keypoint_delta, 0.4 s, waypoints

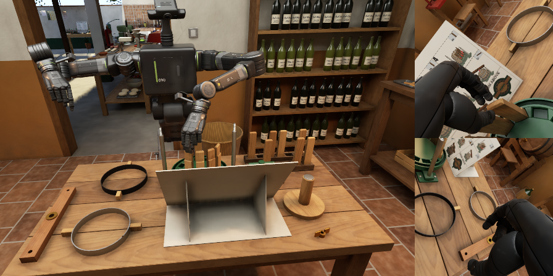R -563 319 940, 0 100 0, 71 0 -70, 35, tips 14 12 124, 15 81 125, 7 44 74, -10 40 66, -22 39 60. L -74 455 817, -3 100 -3, 37 3 93, 14, tips 14 -30 125, 22 -58 126, 5 -59 126, -10 -43 56, -22 -42 51. Base. Camera 664, -1 45 89, 100 2 0

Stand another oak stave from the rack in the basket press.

R500500501504499496498499503t500500500i500500500m500500500r500499500l500500499 L586467512504500510496500490t501503500i501491499m501493500r500503508l501503506 B500500500
